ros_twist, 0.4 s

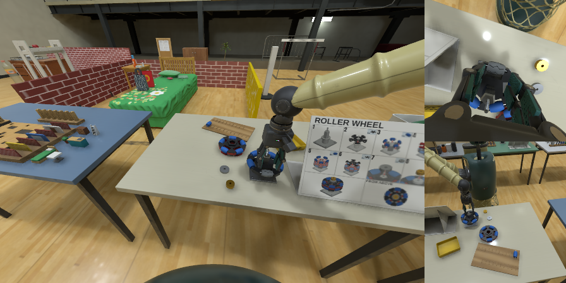R 519 -216 112, -1 0 -100, 16 99 -1, 52. Base. Camera 137 0 492, 80 -1 -60, -1 -100 0

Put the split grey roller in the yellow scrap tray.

twist: {linear: {x: -0.001, y: 0.000, z: -0.004}, angular: {x: 0.01, y: -0.01, z: 0.00}}
gripper: {position: 0.052}
cmd_vel: {linear: {x: 0.000, y: 0.000}, angular: {z: 0.000}}
